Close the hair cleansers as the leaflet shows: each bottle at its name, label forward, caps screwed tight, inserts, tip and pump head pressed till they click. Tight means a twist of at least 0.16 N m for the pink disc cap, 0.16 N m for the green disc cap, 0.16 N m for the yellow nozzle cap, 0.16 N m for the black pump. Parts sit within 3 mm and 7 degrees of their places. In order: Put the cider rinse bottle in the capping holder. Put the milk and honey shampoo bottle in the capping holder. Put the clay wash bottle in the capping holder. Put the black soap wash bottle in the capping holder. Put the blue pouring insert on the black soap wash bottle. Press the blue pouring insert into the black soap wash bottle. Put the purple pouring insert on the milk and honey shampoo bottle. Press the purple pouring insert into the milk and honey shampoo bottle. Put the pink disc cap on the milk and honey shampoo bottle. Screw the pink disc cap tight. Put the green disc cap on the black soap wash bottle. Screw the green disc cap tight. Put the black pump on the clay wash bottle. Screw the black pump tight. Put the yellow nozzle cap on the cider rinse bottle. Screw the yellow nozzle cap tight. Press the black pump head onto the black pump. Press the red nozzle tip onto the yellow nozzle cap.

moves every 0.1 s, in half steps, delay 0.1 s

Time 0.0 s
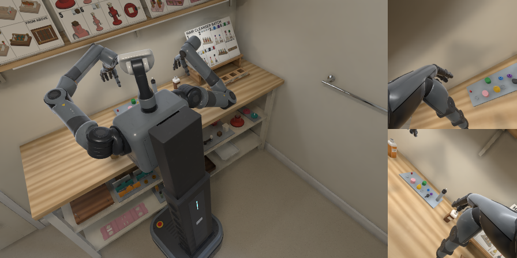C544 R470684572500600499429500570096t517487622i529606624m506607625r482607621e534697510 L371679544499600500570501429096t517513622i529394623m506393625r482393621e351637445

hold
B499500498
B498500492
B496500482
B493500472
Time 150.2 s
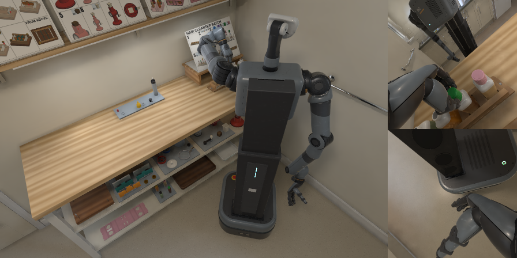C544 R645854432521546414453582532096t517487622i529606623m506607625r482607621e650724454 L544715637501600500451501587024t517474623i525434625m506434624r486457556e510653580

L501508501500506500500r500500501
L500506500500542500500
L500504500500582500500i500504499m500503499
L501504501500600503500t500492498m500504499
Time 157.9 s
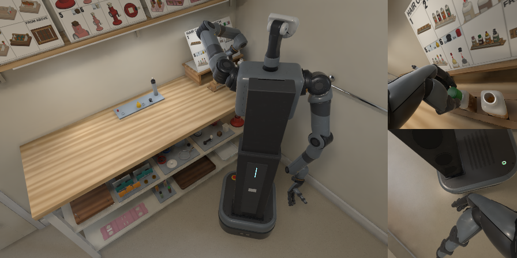C544 R645854432521546414453582532096t517487622i529606623m506607625r482607621e650724454 L545716638499600500590501457023t517473623i525433625m506434625r487459557e509626574

L499502499500600500500t501486496r500499499
L499502499500598500500m500506497
L497502500500596500500e431504456
L497502500499590499500t500485496m500507497
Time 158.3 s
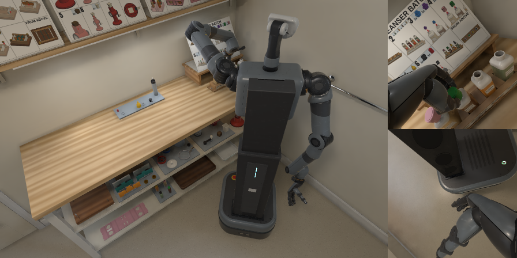C544 R645854432521546414453582532096t517487622i529606623m506607625r482607621e650724454 L545717637498600501546501411023t518473623i525433625m506434625r486457556e494623566

L499502499499584499500t500484496i499509498
L499502501499572499500t501482495m500509497
L497502503500556497500
L497502503500532497500
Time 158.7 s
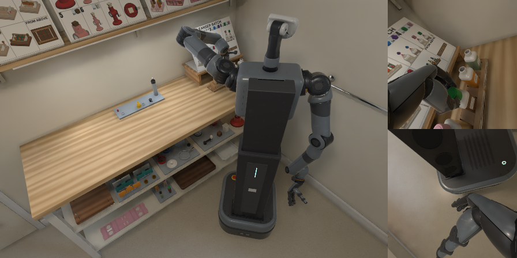C544 R645854432521546414453582532096t517487622i529606623m506607625r482607621e650725454 L546717636498600501481501402023t517473623i525433625m506433624r486457556e483627559

hold
hold
L499500501t501484496m500508498
Lt500492498i500504499m500504499
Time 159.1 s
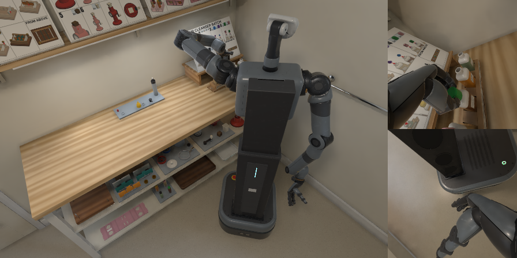C544 R645854432521546414453582532096t517487622i529606623m506607625r482607621e650724454 L545717637500600502462501408023t517472623i525433625m506434624r486457556e480629557

L500500500t500501500i500499500m500500499
Lm500499500
L503500500500496500500t500501500i500498500m500498500
L503500500499474501500t500502500i500498500m500498500
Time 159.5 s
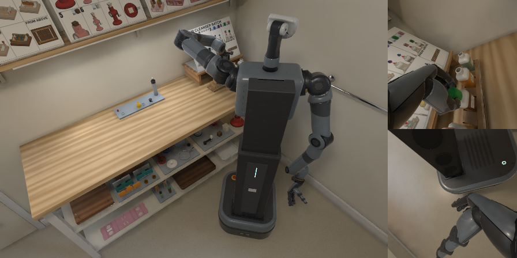C544 R645854432521546414453582532096t517487622i529606623m506607625r482607621e650725454 L545717637500600501463501407026t517475623i526431625m506432624r486457556e480629557

L501500499499450501500t500503500i500497500m500497500
L501500501500436500500t500508500i501494500m500492500r500501504
L503498503501420501500t500506500r500503506
L501498501501406501500m500496500r500503507
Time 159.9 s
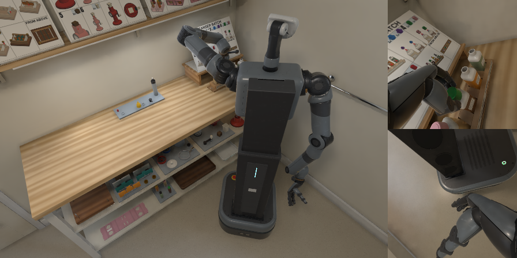C544 R645854432521546414453582532096t517487622i529606623m506607625r482607621e650725454 L545717637500600500499500400037t517480623i526426625m506426625r487458558e485625560

L500498503501398501500t500502500r500501506
L500500503500398503500r500500504
L501500501500398503500r500499503e583508547
L503500500501398501500
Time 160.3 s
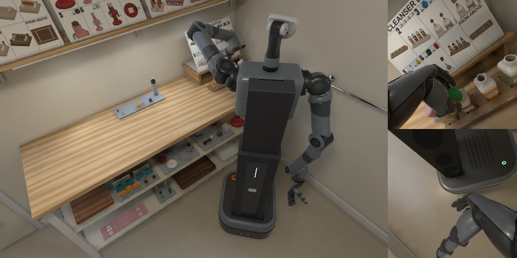C544 R645854432521546414453582532096t517487622i529606623m506607625r482607621e650725454 L545717638499600500567501426042t517482623i526424625m506424625r487460565e499624569

L501500501500398500500r500500501
L500500500499398501500
L500500500499400501500
L500502500500400500500
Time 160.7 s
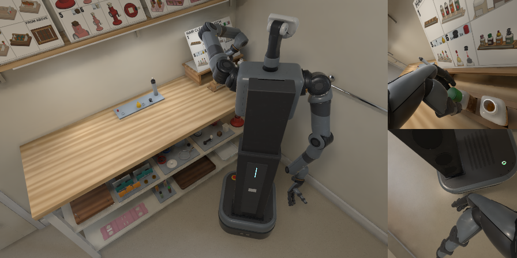C544 R645854432521546414453582532096t517487622i529606623m506607625r482607621e650724454 L545716638499600500600501492042t517483623i526424625m506424625r487460567e513630577

L499502501500400500500
L499500501500400500500
L500500500500402500500
L499500499500404500500
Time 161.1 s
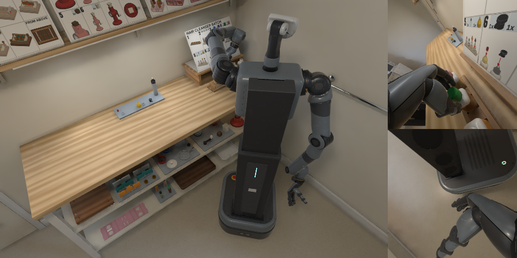C544 R645854432521546414453582532096t517487622i529606623m506607625r482607621e650724454 L545716638500600499578501563042t517483623i526424625m506424625r487460567e523642582

L497502500499414499500
L497502500500434500500
L497500500500462500500
hold
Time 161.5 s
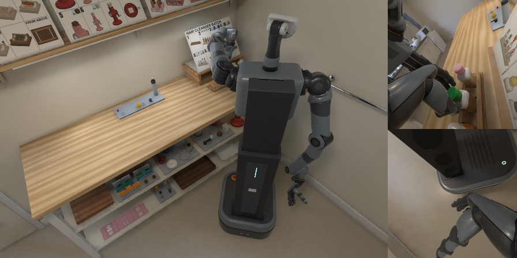C544 R645854432521546414453582532096t517487622i529606623m506607625r482607621e650724454 L544717638500600498531501595042t517483623i526424625m506424625r487460567e525652583

hold
Lt500498500i500503500m500502500
Lt500492500i499508500m500508500
L500500500t500495500i500505500m500505500
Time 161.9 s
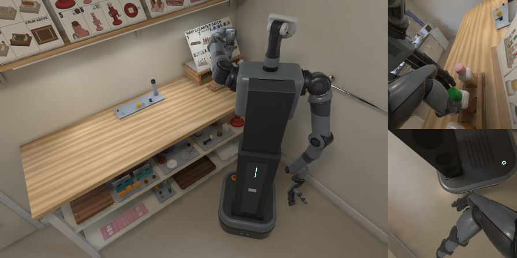C544 R645854432521546414453582532096t517487622i529606623m506607625r482607621e650724454 L544717638500600498530501596040t517482623i526426625m506425625r487460567e525653583

Lt500491499i500504499m500504499r500500499
Lt499500500i500502500m500502500r500499500
Lt500497500i500505500m500505500r500500501
L500500500500504500500t500503500
L500500500500536500500t501494499i500503499m500502499r500500499
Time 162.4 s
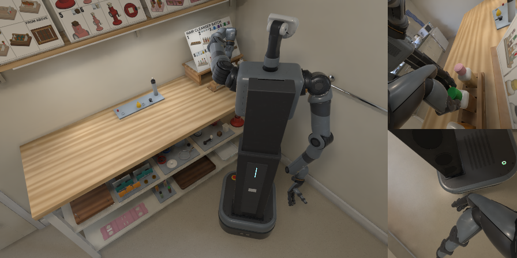C544 R645854432521546414453582532096t517487622i529606623m506607625r482607621e650724454 L544717638500600498530501595028t517476623i525432625m506432624r487459567e525653583

L501500501500576500500t502481495i499507498m500506497r500500497
L501500501500596500500t503470490i499512496m500510495e490438493
L501500499500600500500t502470489i499514495m500512495r500500497
L500498500500600500500t502472490i499516495m500514495r500500497
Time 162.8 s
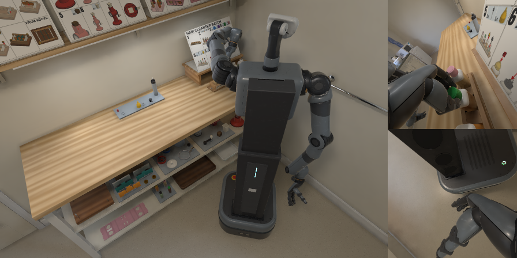C544 R645854432521546414453582532096t517487622i529606623m506607625r482607621e650724454 L545717638500600498570501572023t518472623i525433625m506433624r487460565e524645582

L500498500500600500500t502474491m500513495r500500497
L500498500500598500500t502475492i499514496m500512496r500500497
L499498499500600500500t502477492i499513496m500511496r500500497
L500498497500600500500t502479494i499511497m500510497
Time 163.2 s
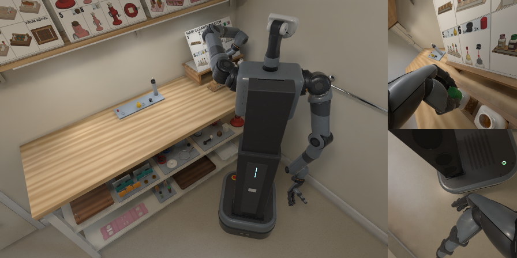C544 R645854432521546414453582532096t517487622i529606623m506607625r482607621e650724454 L545717638499600499600501505022t517472623i525433624m506434624r487460561e517633579

L500500497500600500500t502481494m500509497r500499497e442460467
L500500497500600500500t501482495i499510498
L500498497500598500500t501483495m500508497
L499500499500598500500r500499499
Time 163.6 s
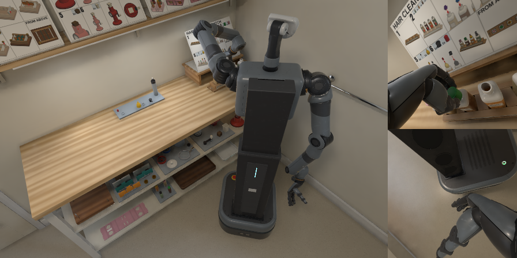C544 R645854432521546414453582532096t517487622i529606623m506607625r482607621e650724454 L545717638498600500576501435023t517473623i525433625m506434624r487459558e504625572

L500500500500600497500t500484495i499509497m500507497
L500500500500596497500t498485496m500506498r500499499e431506456
L500500500499592499500t496485496
L501500499500582500500t493483495i499512497m500506498
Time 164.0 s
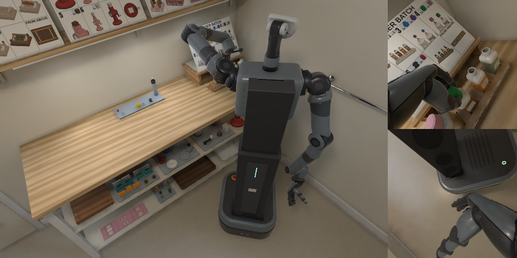C544 R645854432522546414453582532096t517487622i529606623m506607625r482607621e650724454 L545717637499600501514501401023t522473623i525432625m506435624r486458557e489624563

L497500500501570499500t493482494m500509496
L497500500500548497500t494481494
L500500500501522499500t494482494m500508497
L503500500500508500500t492482494
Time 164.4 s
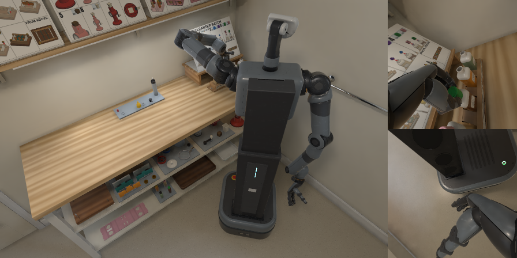C544 R645854432521546414453582532096t517487622i529606623m506607625r482607621e650724454 L545717637499600501465501406023t522472623i525432625m506435624r486457556e481629558

hold
hold
Lt498484495m500505498
L501498499t499492498i500506499m500502499
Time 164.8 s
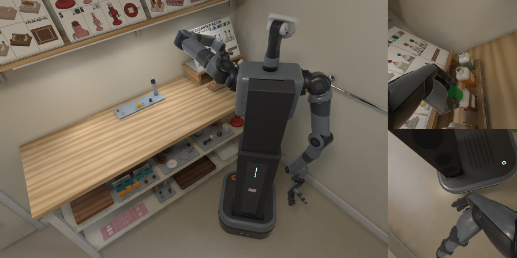C544 R645854432521546414453582532096t517487622i529606623m506607625r482607621e650724454 L545717637500600502462501407022t516472623i525432625m506436624r486457556e480629557

Lt501500500i500499500m500499500
Lt501501500
L501496499500500500500t500502500i500499500m500498500
L500482500500492500500t500502500i500499500m500498500
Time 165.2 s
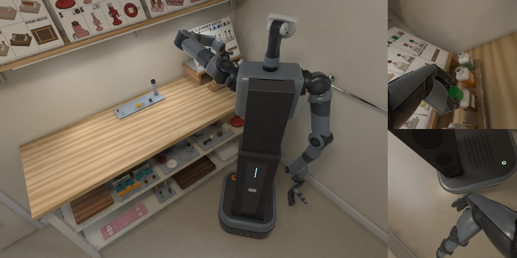C544 R645854432521546414453582532096t517487622i529606623m506607625r482607621e650724454 L545717637500600501462501407026t517474623i526429625m506434624r486457556e480629557

L496466499500484500500t500503500i500497500m500496500
L480454494500476500500t500509500i501492499m500490500r500501504
L459456490500472500500t500510500m500489500r500501505
L428470484500470500500m500492501r500500506
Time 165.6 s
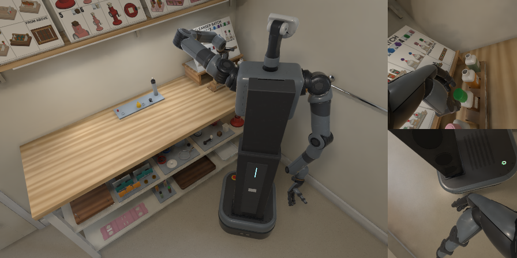C544 R645854432521546414453582532096t517487622i529606623m506607625r482607621e650724454 L544711637500600502472501404034t516478623i526426625m506429624r487458557e479627555

L401488479499470501500i500498500r500501506
L393496477499470501500
L394498475500470500500r500501503
L397498478500470500500
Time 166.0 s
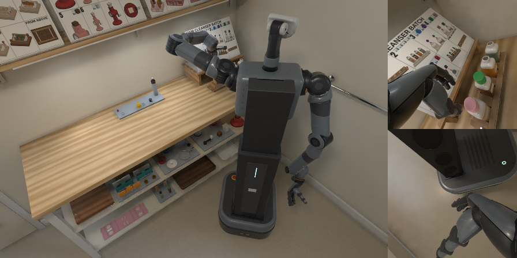C544 R645854432521546414453582532096t517487622i529606623m506607625r482607621e650724454 L522706632499600502497502400048t516486623i526421624m506421625r487459565e470628543

L397498478499470501500r500500501
L396498477499470501500
L394500478499470501500
L394500478499470501500
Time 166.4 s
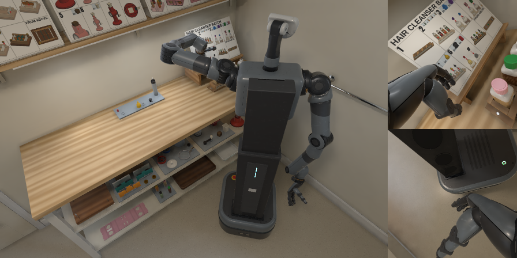C544 R645854432521546414453582532096t517487622i529606623m506607625r482607621e650724454 L499706627499600501520501402048t516486623i526421624m506421625r487459566e463633529

L393498477500470500500
L390498476500470500500e489522449
Re500500497 L390496476499470501500
L393496477499470501500e495516463
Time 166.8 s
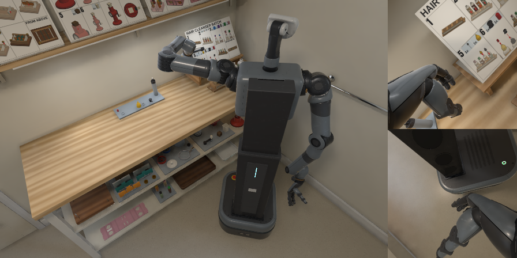C544 R645854432521546414453582532096t517487622i529606623m506607625r482607621e650725454 L476706622499600501541501409048t516486623i526421624m506421625r487459566e460637517

Re496500504 L394498478500470500500
L396500477500470500500e497512475
L396498477500470503500
L396500477500470503500
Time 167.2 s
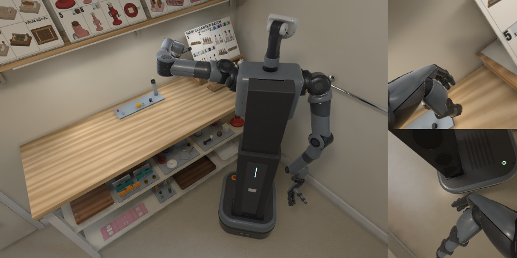C544 R645854432521546414453582532096t517487622i529606623m506607625r482607621e650725454 L453705617499600500561501421048t516486623i526421624m506421625r487459566e459639510

L393498477500470500500e499504493
L393498477500470500500
L396500477500470500500
L398506477499470501500
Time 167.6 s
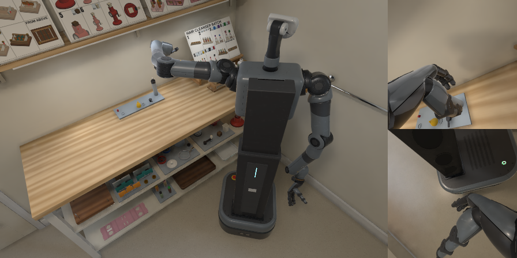C544 R645854432521546414453582532096t517487622i529606623m506607625r482607621e650724454 L429705612499600500577501436048t516486623i526421624m506421625r487459566e459640508

L410510479500472503500e500500517
L441524488501482501500
L475532497501494501500
L493524499
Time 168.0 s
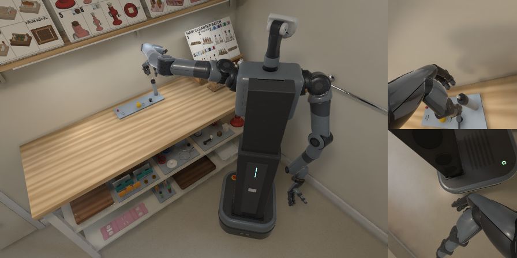C544 R645854432521546414453582532096t517487622i529606623m506607625r482607621e650724454 L413709608499600500586501450048t516486623i526421624m506421625r487459566e459640512

L500508500
hold
hold
L500526500e503488514
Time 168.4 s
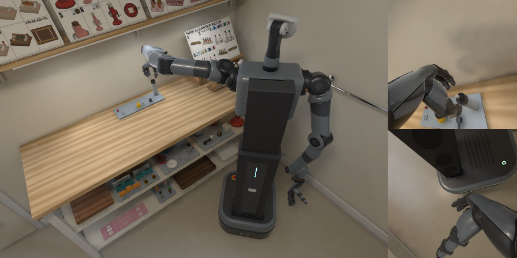C544 R645854432521546414453582532096t517487622i529606623m506607625r482607621e650724454 L413711608499600500586501450048t516486623i526421624m506421625r487459566e459639513

L501552501
L501558501
L500546503
L499526499
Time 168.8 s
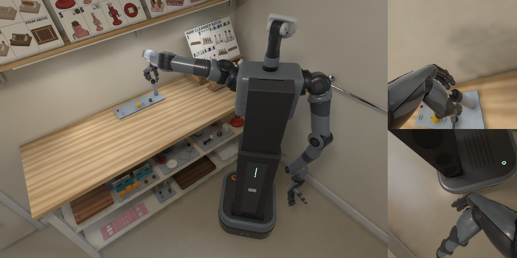C544 R645854432521546414453582532096t517487622i529606623m506607625r482607621e650724454 L413721609499600500586501450048t516486623i526421624m506421625r487459566e459637517

hold
hold
hold
L501500501
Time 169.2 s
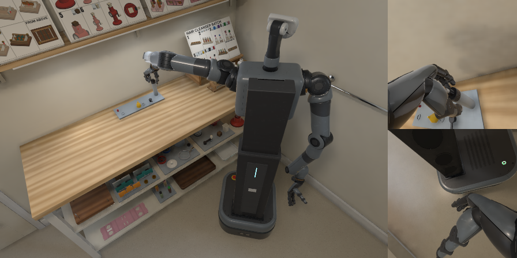C544 R645854432521546414453582532096t517487622i529606623m506607625r482607621e650724454 L413723608499600500586501450048t516486623i526421624m506421625r487459566e460637519

hold
Lt501494501i499505501m500506500
Lt500488501i499511501m500512500
Lt500488500i499512500m500512500
Lt500494500i499507500m500506500
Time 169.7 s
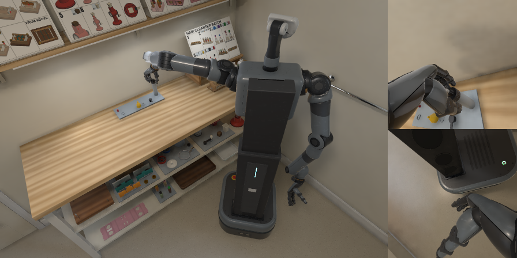C544 R645854432521546414453582532096t517487622i529606623m506607625r482607621e650724454 L413723609499600500586501450038t517481624i526426625m506427625r487459566e460637519

Lt500496500i500504500m500503500
Lt501492498i500505499m500504498r500500499
Lt502483495i499509497m500508496r500500497
Lt502481494i499510497m500509496
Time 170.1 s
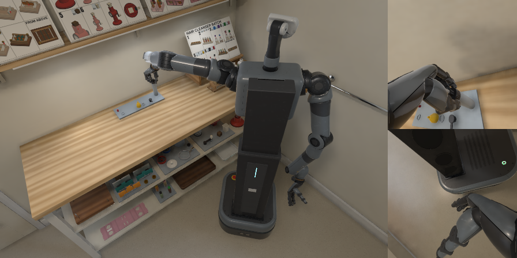C544 R645854432521546414453582532096t517487622i529606623m506607625r482607621e650724454 L413723609499600500586501450027t516476624i525432625m506433625r487459566e460637519

L500486500t501485496i499508498m500507498r500500497
L500462500m500507498r500500497
L500438500t501487497e500494477
L501420499r500500497
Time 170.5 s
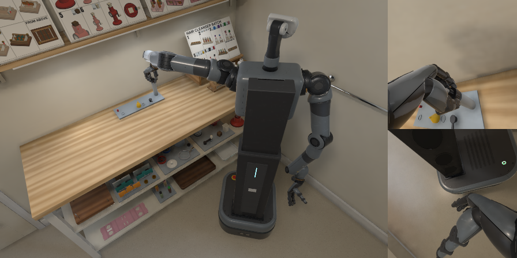C544 R645854432521546414453582532096t517487622i529606623m506607625r482607621e650724454 L413719609499600500586501450024t517474623i525433625m506434624r487459562e459637517

L501412499t501488497i499507498m500506498
L501408501t501489497r500499497
L511418497499498499500t501490497i500506498m500505498
L535432493500494500500r500499498
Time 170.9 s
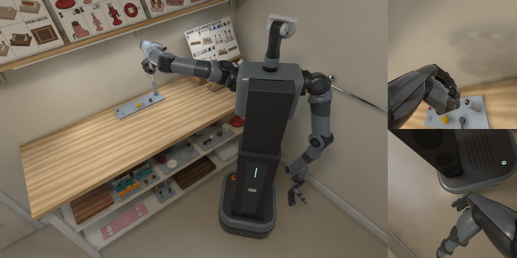C544 R645854432521546414453582532096t517487622i529606623m506607625r482607621e650725454 L413701609498600500586501450024t517474623i525433625m506434624r487459559e460636511

L562454489500492500500r500499498e499506473
L588478484500488500500t501485497i499507498m500506498
L603496482500484500500t501483496i499508498m500507497
L608502481497482500500t501482495i499509498m500508497
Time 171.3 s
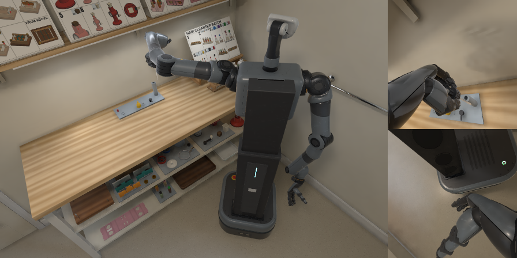C544 R645854432521546414453582532096t517487622i529606623m506607625r482607621e650725454 L425690606499600501589502455024t517474623i525434624m506434624r486458556e460636505

L609502480497482500500t502483496e500500497
L608502481499484499500t502484496i499508498m500507498
L610502481499484499500t502485496
L609502480499482499500t501487497
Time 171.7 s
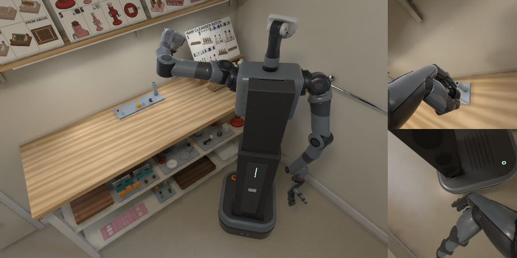C544 R645854432521546414453582532096t517487622i529606623m506607625r482607621e650724454 L445690602498600500594502465024t516474623i525434625m506434624r486458556e460636504

L612502480499482499500t501488497i500507498m500506498e498498533
L610504478499484499500
L609504480499484499500t501489497i500506498m500505498
L609502480499482499500
